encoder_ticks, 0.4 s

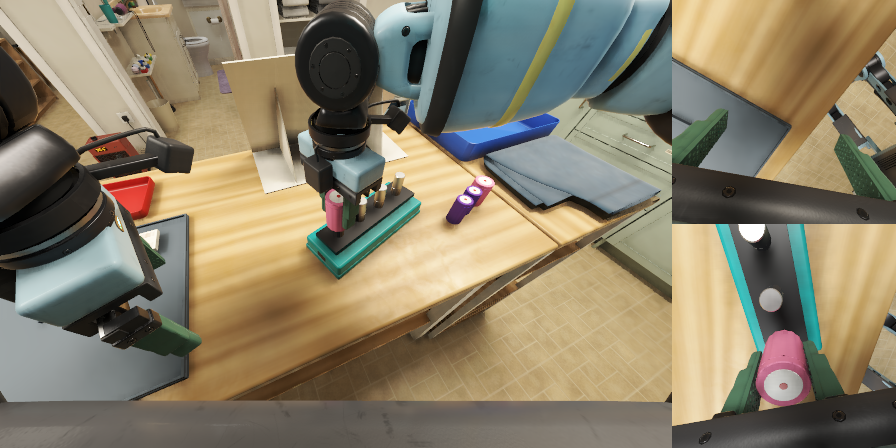R joints 143 14 -97 98 110 -85 -50, 461 -3 116, 1 0 -100, -75 -67 -1, 39. L joints 152 51 -90 140 -60 90 41, 308 185 146, 0 0 -100, -75 -66 0, 110. Torso joints 330. Base. Head 0 51. Camera 215 0 385, 63 0 -77, 0 -100 0
3679,2208,942,3160,3295,1077,1478,39,3779,2626,1024,3644,1366,3077,2516,110,330,0,0,2048,2048,2625

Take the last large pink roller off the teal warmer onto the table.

3707,2204,956,3140,3326,1054,1465,34,3778,2626,1024,3644,1365,3076,2516,110,330,0,0,2048,2048,2624
